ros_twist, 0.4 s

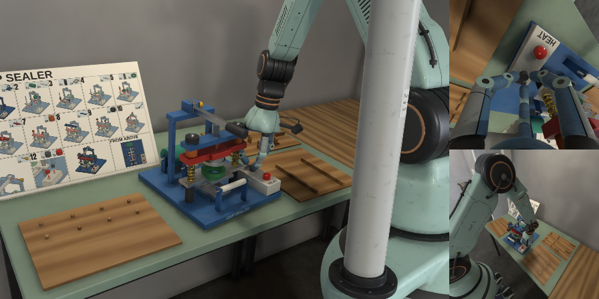R 400 -30 76, -1 15 -99, -8 99 15, 21, tips 0 -19 146, 16 10 147, -16 10 147. Base. Camera -325 650 571, 71 -56 -43, -60 -80 7

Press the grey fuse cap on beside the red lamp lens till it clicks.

twist: {linear: {x: 0.004, y: -0.042, z: 0.103}, angular: {x: 0.00, y: 0.00, z: 0.00}}
gripper: {position: 0.022}
thumb: {thumb_x: 0.000, thumb_y: 0.000, thumb_z: 0.000}
index: {index_x: 0.000, index_y: 0.000, index_z: 0.000}
middle: {middle_x: 0.000, middle_y: 0.000, middle_z: 0.000}
cmd_vel: {linear: {x: 0.000, y: 0.000}, angular: {z: 0.000}}
